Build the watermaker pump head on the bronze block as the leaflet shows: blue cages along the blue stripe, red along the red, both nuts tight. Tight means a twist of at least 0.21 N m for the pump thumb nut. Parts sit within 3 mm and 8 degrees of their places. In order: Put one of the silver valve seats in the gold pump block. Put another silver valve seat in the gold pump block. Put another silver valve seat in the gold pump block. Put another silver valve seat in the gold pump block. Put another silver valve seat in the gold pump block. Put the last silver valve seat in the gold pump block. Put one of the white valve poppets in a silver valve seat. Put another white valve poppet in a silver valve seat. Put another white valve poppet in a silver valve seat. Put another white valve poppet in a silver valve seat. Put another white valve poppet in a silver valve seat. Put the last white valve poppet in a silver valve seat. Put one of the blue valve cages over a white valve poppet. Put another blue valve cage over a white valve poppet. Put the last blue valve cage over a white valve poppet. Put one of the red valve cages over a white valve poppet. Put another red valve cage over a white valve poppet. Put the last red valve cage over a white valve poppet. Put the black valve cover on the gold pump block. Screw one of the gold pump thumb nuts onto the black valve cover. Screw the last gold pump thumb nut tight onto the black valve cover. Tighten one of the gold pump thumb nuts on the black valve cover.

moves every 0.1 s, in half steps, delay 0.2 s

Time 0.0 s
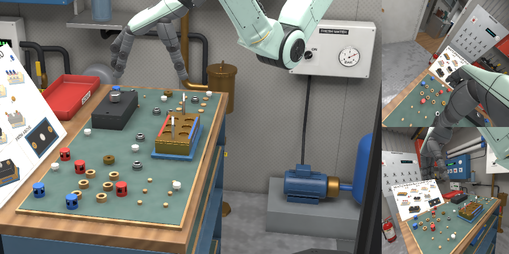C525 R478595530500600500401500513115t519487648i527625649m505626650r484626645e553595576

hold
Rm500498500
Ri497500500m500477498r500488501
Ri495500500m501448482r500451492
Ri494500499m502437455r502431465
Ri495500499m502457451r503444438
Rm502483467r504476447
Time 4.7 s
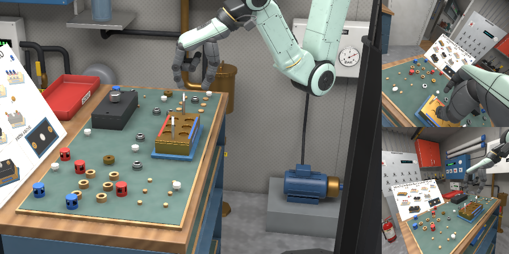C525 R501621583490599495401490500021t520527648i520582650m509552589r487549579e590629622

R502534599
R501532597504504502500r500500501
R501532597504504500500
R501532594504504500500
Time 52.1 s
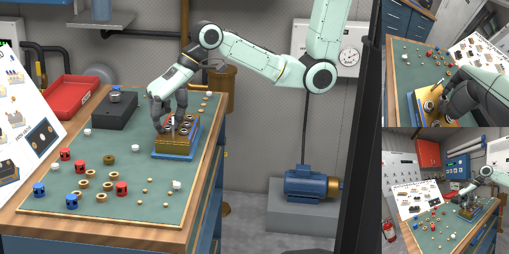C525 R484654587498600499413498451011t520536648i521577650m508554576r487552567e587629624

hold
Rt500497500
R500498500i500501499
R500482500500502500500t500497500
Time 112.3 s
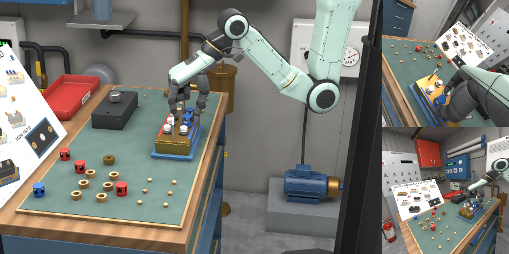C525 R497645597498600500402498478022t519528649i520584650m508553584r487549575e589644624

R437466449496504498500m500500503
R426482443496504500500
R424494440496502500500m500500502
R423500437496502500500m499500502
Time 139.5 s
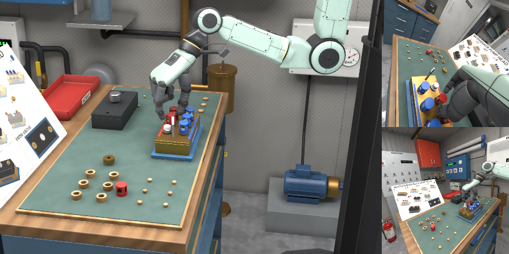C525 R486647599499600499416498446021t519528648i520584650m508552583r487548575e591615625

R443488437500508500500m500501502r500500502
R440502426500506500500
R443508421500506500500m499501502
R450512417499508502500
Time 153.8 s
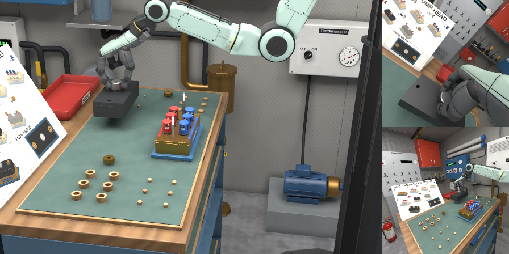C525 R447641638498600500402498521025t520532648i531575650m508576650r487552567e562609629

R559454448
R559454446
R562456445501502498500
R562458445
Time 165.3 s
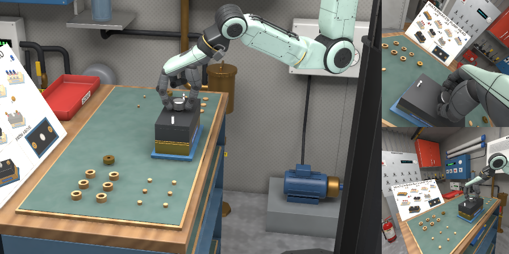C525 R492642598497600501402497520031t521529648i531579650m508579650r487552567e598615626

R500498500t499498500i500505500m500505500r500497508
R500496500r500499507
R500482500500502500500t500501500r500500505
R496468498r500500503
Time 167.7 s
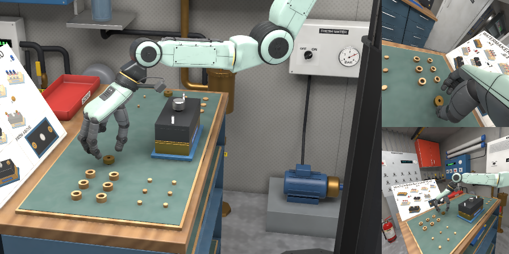C525 R447660568498600499415498447042t520526649i531587650m508587650r487549580e553604613

R501502498
hold
hold
hold
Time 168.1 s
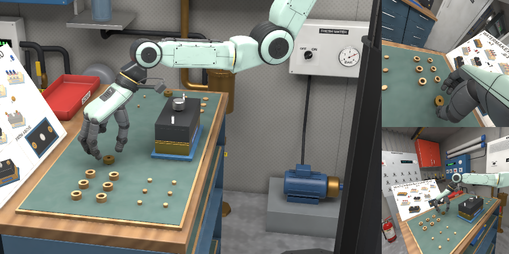C525 R447661568498600499415498447042t520526649i531587650m508587650r487549580e553604613

R500520500t500503500i500496500m500496500
R500538500t500507500i500493500m500493500
R500528500t500509500i500490500m500490500
R500508500t500511500i500489500m500490500
R500502500t500498500i499494500m500495500
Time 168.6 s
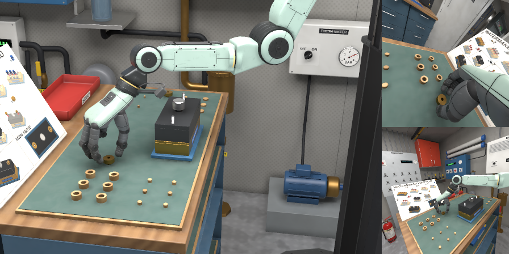C525 R447666568499600499415498447032t520530649i531581650m508581650r487549580e553604613

Rt500500499i499498499m500499499
Rt500505499i499498499m500498499r500500499
R500498500t501511498i500497499m500498499r500500496
R502480501m500497499
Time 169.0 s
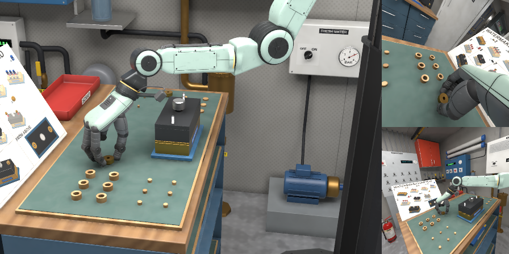C525 R447666568498600499415498447025t519532649i531575650m508575650r487549580e553604613

R508458502t501510498i499494499m500496499r500500496
R522440505m500495498r500500497
R536428509i499494498r500500497
R550428514t501510497i499494498r500501497
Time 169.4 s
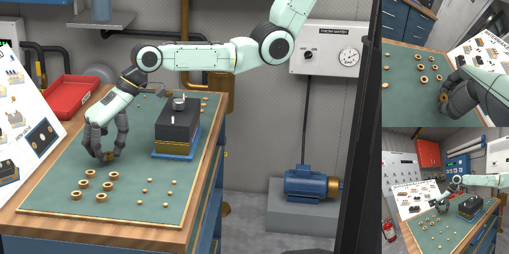C525 R448660568498600499415498447022t520535649i531576651m508576650r487549575e556605614

R561432518r500501497
R570440518499498497500r500501497
R573446517
R576452519t500510498r500501497
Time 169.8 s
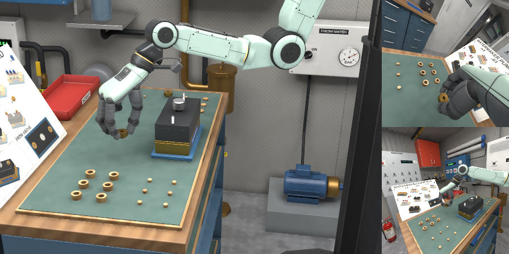C525 R460645571497600499415497447022t520534648i531575650m508575650r487550571e566610616

R580458521
R580468521
R576482519
R554502514
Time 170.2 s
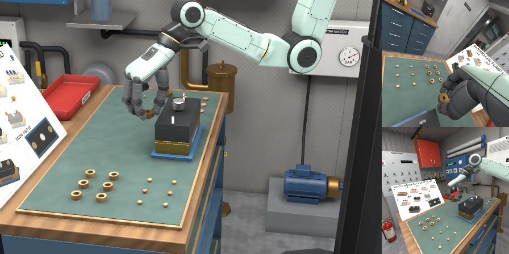C525 R477635575497600498416497447022t520534648i531575650m508575650r487551568e578613620

R532518508
R512516502501500498500
hold
R500500500
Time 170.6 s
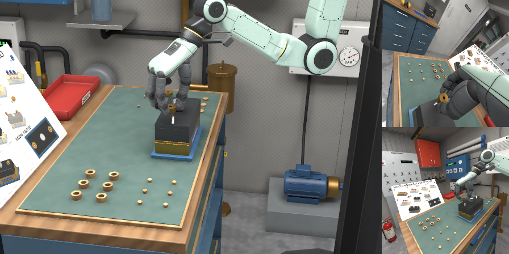C525 R488636578498600499416498447022t520534649i531575650m508575650r487551567e586614622

hold
hold
hold
R499498502
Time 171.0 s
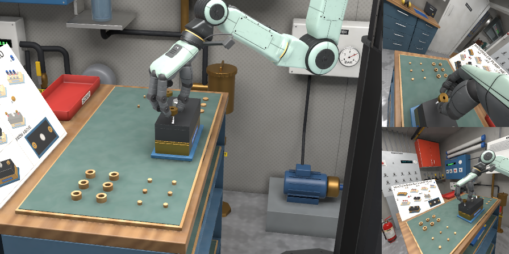C525 R488636578498600499415498447022t520534649i531575650m508575650r487551567e586614622

hold
hold
hold
R503502499
R503506499
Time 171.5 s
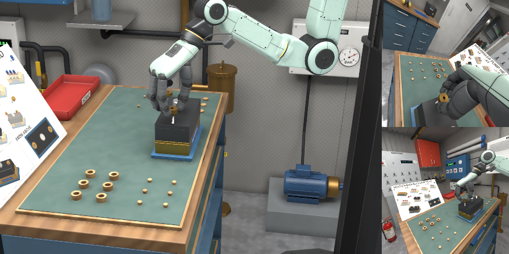C525 R488636578499600499415498447022t520534649i531575650m508575650r487551567e586614622

R503508499
R500510500
R500512500
R500512500
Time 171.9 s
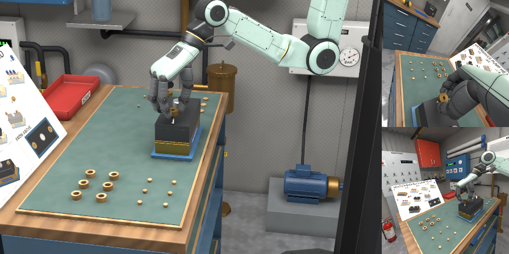C525 R488637578499600499415498447022t520534649i531575650m508575650r487551567e587615623

R500512500
R502510501
R502506501
R500504500
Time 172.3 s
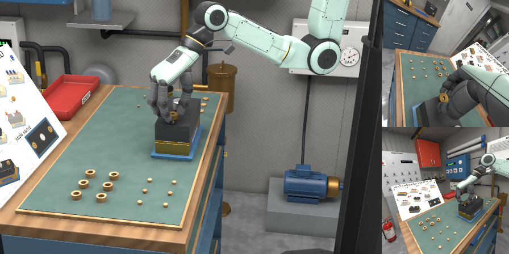C525 R488640578499600499415498447022t520534649i531575650m508575650r487551567e588615623

hold
hold
hold
R507500504t500505499i500497499m500498499
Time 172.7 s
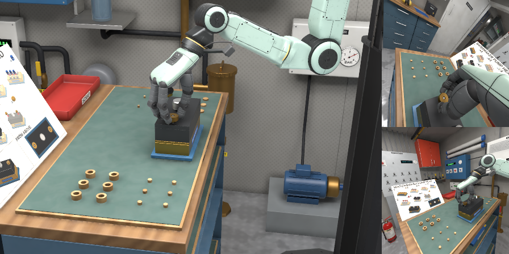C525 R488641578499600499415498447022t519534649i531575650m508575650r487551567e588615623

R511498509t500499500i500499500m500499500
R510500515i499500500m500499500
R508500523i499499499m500499499
R500500534t500498500
R490502535t500498500i499494499m500499499
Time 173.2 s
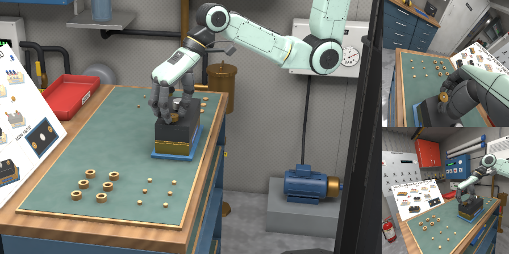C525 R489640579498600498416498447027t519534648i532582651m508579651r487551567e590615624

R469502510i498490498
R456500480i498488497m500501500
R477500467i499496498m500502500r500500501
R508500468i500502500r500498506
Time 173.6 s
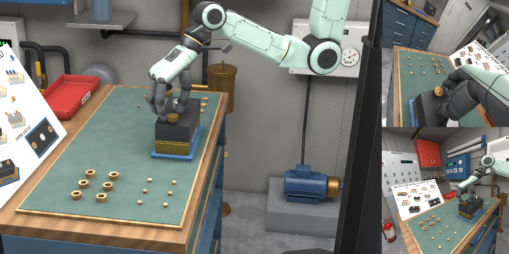C525 R484641583499600498415498447027t519532648i531579650m508578650r487551567e584614623

R524498470t501501500r500497507
R526498466i500503501r500499506
R521500461t510506500
R520502461t512510500
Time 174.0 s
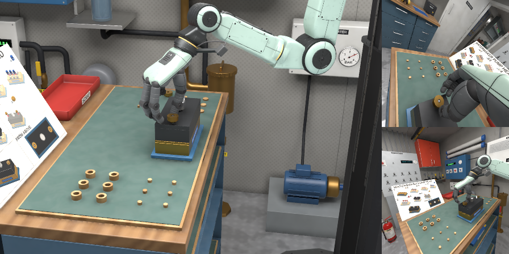C525 R485640577499600499415499447034t511526649i531579650m508579650r487548574e585614622

R532502488t509512499
R544502524t502506499r500500501
R524500539t497500500r500500502
R495498534t496498500r500500503
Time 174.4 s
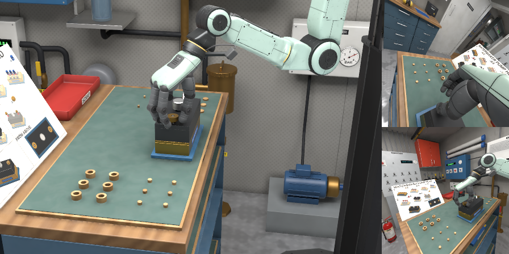C525 R491641572498600499416498447026t523534649i531580650m508579650r487549576e592615624

R479502534m499493498
R476504535t499498500m498488497
R480502539i500499500m499487496
R483500539i499495499m499491497
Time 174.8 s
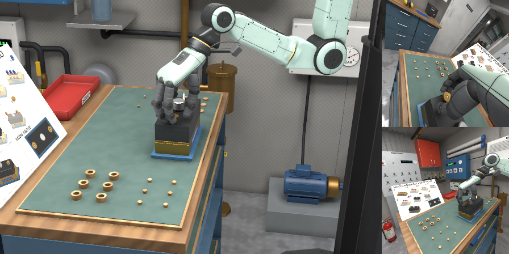C525 R490641579498600498416497446032t520533648i531583650m509586652r487549578e591615624

R469500510i498491498m500499500
R457500479i498489498m500503501
R475500466m501504501
R507500467i501500500
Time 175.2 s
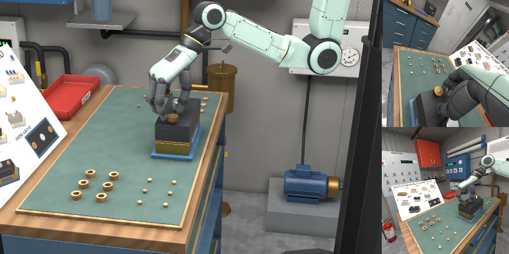C525 R484641583499600498416498447027t520532649i530580650m508576649r487549579e585614623

R524500470i501502500r500499501
R526498469t506503500
R522500460t510506500
R520502459t511510500i500501501
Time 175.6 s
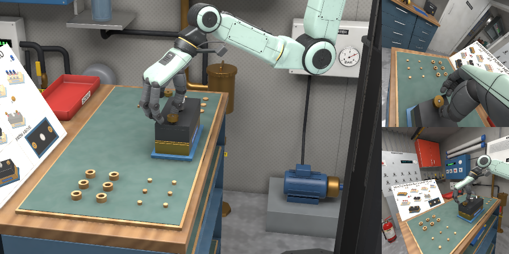C525 R485641577499600499415499447034t511526649i531579649m509579649r487548579e586614622

R531502490t508512499
R541502525t501504499
R523500538t498499500
R495498534t497497500
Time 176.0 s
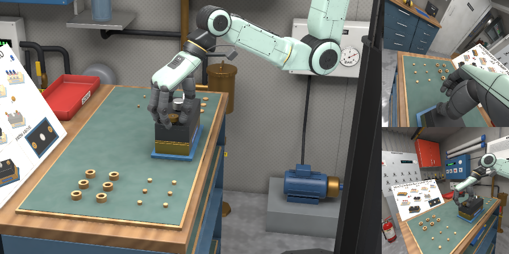C525 R491641572499600499416498447026t523535649i531580650m509580649r487548580e592615624

R479502534m498493499
R476504535m498488497
R482502540t499500500m498487497
R483500539m499491497
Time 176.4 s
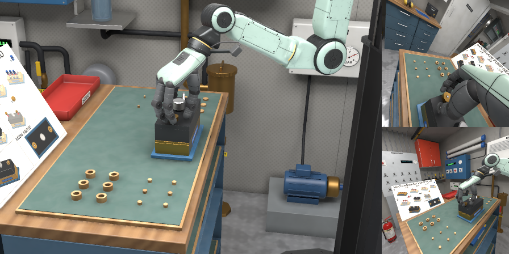C525 R490641579498600498416497446032t520533648i532582651m509586652r487548580e591615624

R469500510i498490498m500499500
R457500479i498489497m501503501
R475500466m501504501
R507500467i500501500
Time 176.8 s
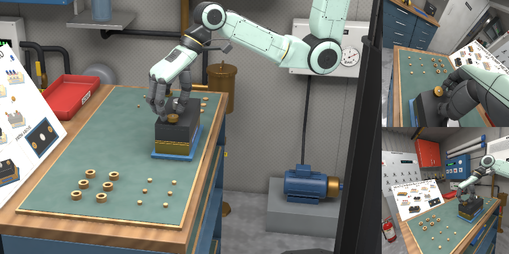C525 R485641583499600498415498447026t520533648i531580650m508576649r487548580e585614623

R523500471
R525500468t506502500
R522500460t510505500
R520500459t512509500
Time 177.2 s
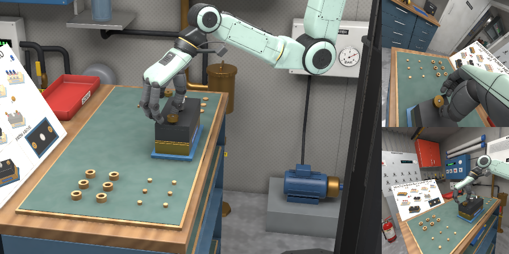C525 R485641577499600499415499447033t511527649i531579649m508579650r487548580e586614622

R532502488t509512499
R544502524t502505499
R524500539t497499500
R494498536
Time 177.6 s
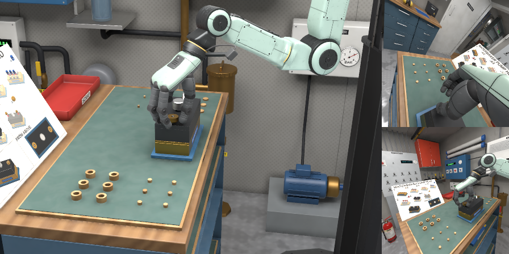C525 R491641572499600499416498447026t524535649i531579649m508579650r487548580e592615624

R476502535
R476504535t499499500m498488497
R482502540m498487496
R482502540i499496500m499490497
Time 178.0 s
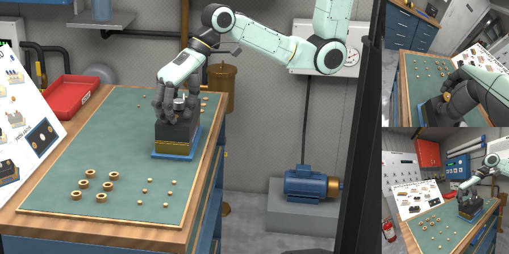C525 R490641579498600498416497446032t520533649i531582650m509587651r487548580e591615624

R469502510i498491499m500498500
R457502479i498489498m500503501
R475500466i499495499m500504501
R507500467i500501500m500503501
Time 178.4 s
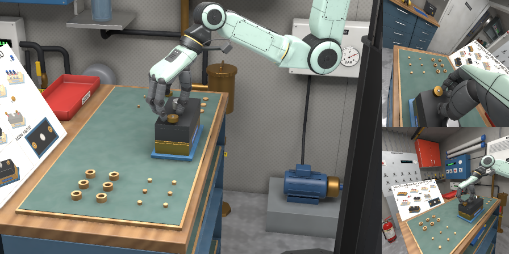C525 R485641583499600498416498447026t520533649i531580650m508576649r487548580e585614623

R524498470
R527498467
R522500460t510506500
R518500460t511510500
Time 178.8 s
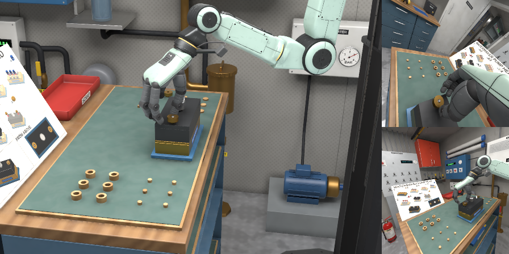C525 R485641577499600499415499447034t511526649i530579650m508580650r487548580e586614622

R529502489t508511499
R543502526t501504499
R524500539t498499500
R495498534t497498500
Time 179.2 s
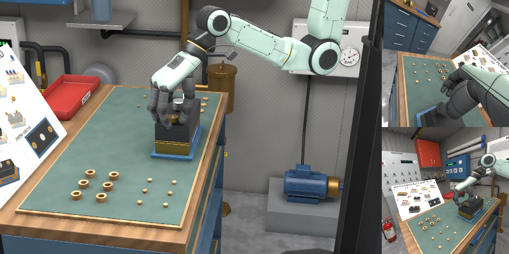C525 R491641572499600499416498447026t523535649i530579650m508580650r487548580e592615624

R479502534t498498500m499492498
R476504535m499488496
R480502539i500499500m499487496
R483502539m500491497
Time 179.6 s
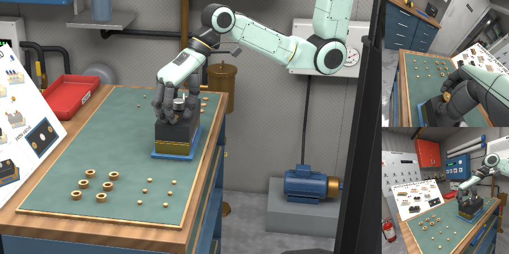C525 R490641578498600498416497446032t520533648i531582650m508586652r487548580e591615624

R471502511t499500500i499491499m500499500
R457502479i498490498m500503501
R475500466
R507500467i500501500m500503501
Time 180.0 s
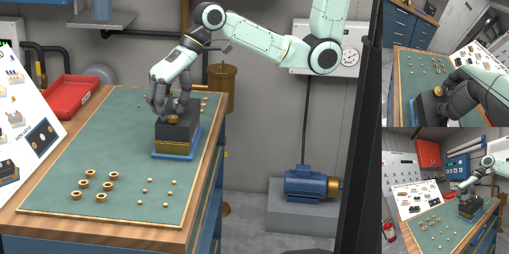C525 R485641583499600498415498447026t520533648i531580650m508576649r487548580e585614623

R523500471
R525500468t507502501
R522500460t511505500
R519500458t512509500
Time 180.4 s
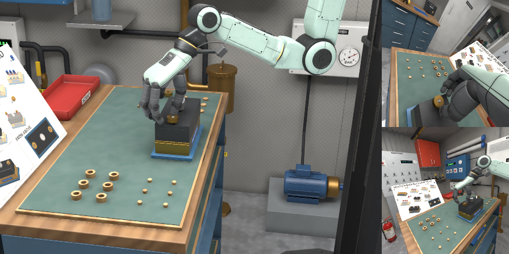C525 R485641577499600499415499447034t511527648i531579650m508580650r487548580e586614622

R519500478t508511499
R521502507t501504499
R516500516t498500500
Rt497498500
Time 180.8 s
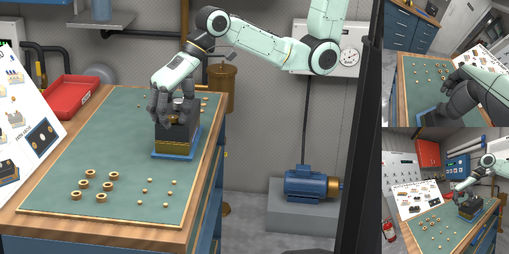C525 R490641571499600499416498446027t523534649i531579650m508580650r487548580e589615623

Rt497498500
hold
hold
hold
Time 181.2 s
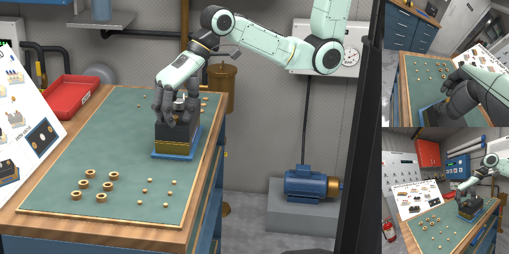C525 R491641573498600499415498447028t520533649i531579650m508580650r487548580e590615623

R515500510
R522500519
R505500523
R487502527m500495499
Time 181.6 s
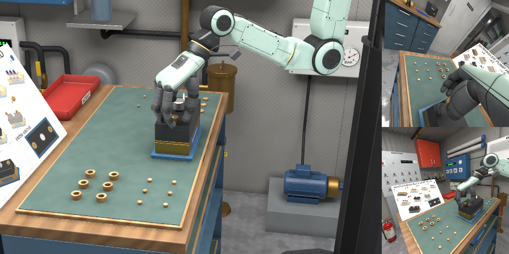C525 R493641574498600499415498447029t519532648i531579650m508582650r487548580e592615624

R479504534m499492498
R479504539m499490497
R485502540m499489497
R484502537m499492498
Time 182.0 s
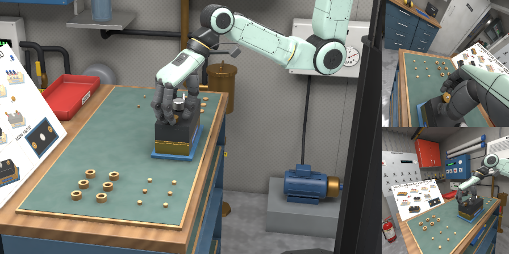C525 R490641579498600498416498446032t519532648i531582650m509585651r487548580e591615624

R467502509i498490498m500500501
R457500479i498489498m500503501
R477498467i499496499m501504501
R507500470i500501500
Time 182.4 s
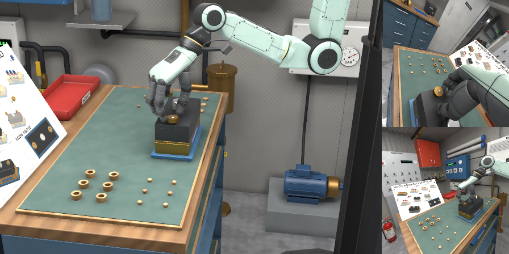C525 R484641583499600498416498447027t519532648i531579650m508577649r487548580e585614623

R524500470i501502501m500501500
R526500466t506502501
R522500460t511505500
R520500459t513510500
